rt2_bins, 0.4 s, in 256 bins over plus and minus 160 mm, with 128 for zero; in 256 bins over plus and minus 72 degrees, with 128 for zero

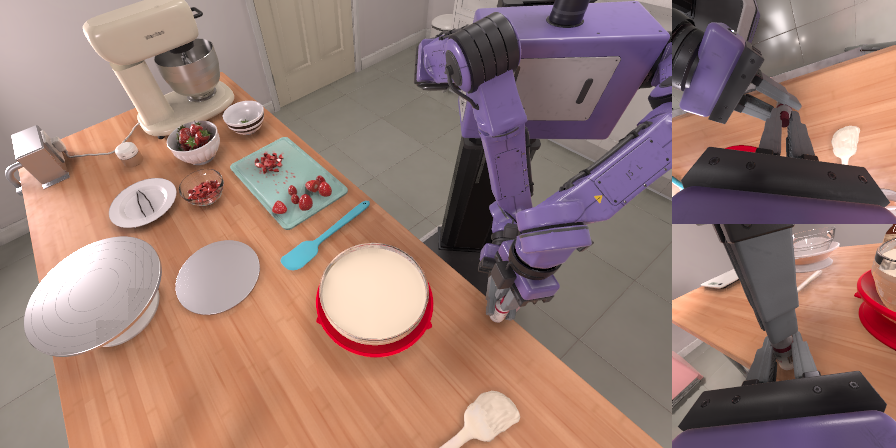R 563 -114 941, 94 -16 -31, -17 -99 0, 25. L 560 -113 987, 0 0 -100, 96 28 0, 13. Camera 883 -318 1593, -61 -17 -78, -15 98 -10

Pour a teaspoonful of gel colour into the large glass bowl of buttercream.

0 128 128 128 128 128 128 206 127 128 128 128 127 209 254
